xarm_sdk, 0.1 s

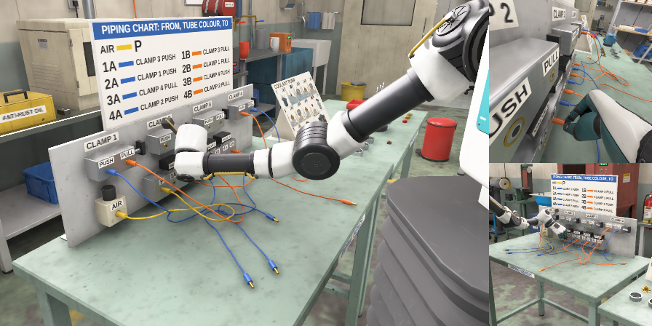R 515 -586 61, 37 -28 -88, -62 -79 -1, 0, tips 14 40 125, 16 52 126, 6 45 63, -10 43 56, -22 41 51. Base. Camera 394 428 528, -3 -92 -38, -100 3 1
arm.set_servo_cartesian([515.0, -585.8, 60.7, -179.5, -27.9, -38.2])
arm.set_gripper_position(0)
arm.move_thumb(14.0, 39.8, 124.9)
arm.move_index(16.4, 52.4, 125.9)
arm.move_middle(6.1, 44.8, 62.9)
arm.move_ring(-10.3, 43.0, 56.2)
arm.move_little(-21.6, 41.4, 51.2)
base.move(0.0, 0.0, 0.0)

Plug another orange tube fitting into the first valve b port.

arm.set_servo_cartesian([515.8, -584.6, 59.6, -179.3, -28.3, -38.0])
arm.move_thumb(18.1, 70.8, 109.9)
arm.move_index(22.4, 21.4, 109.9)
arm.move_middle(6.1, 44.6, 63.0)
arm.move_ring(-10.7, 42.7, 55.6)
arm.move_little(-21.1, 40.8, 51.3)
base.move(0.1, -0.1, 0.0)
